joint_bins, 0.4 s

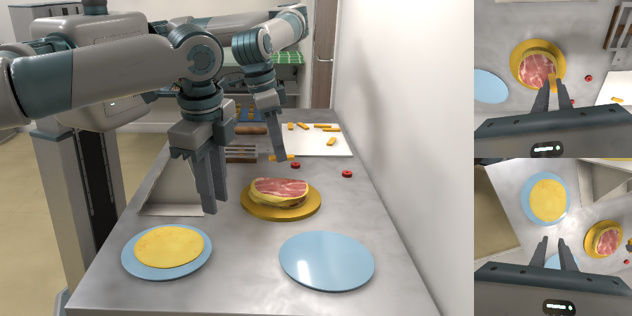R joints 97 55 -87 102 -79 91 -133, 595 -318 131, 0 14 -99, 0 99 14, 28. L joints 98 10 -93 99 -96 94 -61, 597 -19 100, 22 13 -97, -51 86 0, 18. Torso joints 653. Camera 913 -831 478, -43 81 -41, 89 46 -2

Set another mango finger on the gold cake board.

128 128 128 128 128 128 128 55 121 125 123 127 120 123 131 29 128
